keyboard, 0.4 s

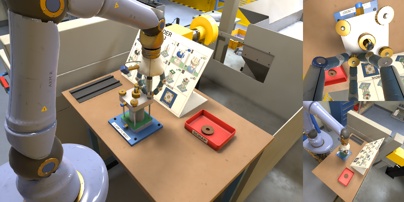R 8 480 631, 0 100 0, 8 0 100, 24, tips 0 -20 146, 17 10 146, -17 10 146. Base. Camera 646, 2 64 77, 100 -3 0

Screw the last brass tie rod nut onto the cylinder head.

> w1 e10 x18 thumb 0 7 -4 index -9 -5 -7 middle 10 -6 -7
